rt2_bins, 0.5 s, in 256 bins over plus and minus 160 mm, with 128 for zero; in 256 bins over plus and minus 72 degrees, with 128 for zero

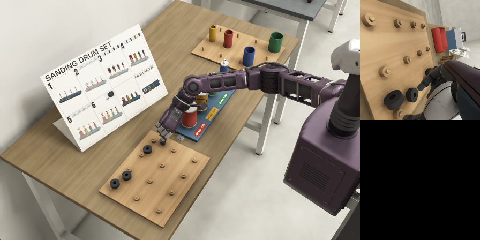R 566 58 61, 44 23 -87, -46 89 0, 28, tips 13 11 104, 13 67 106, 5 37 62, -8 34 55, -18 34 49. Base. Camera -70 662 1107, 45 -49 -74, -74 -67 0

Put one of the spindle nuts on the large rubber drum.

0 128 127 106 128 128 128 167 128 128 128 128 128 128 128 128 128 128 128 128 128 128 128 128 128 128
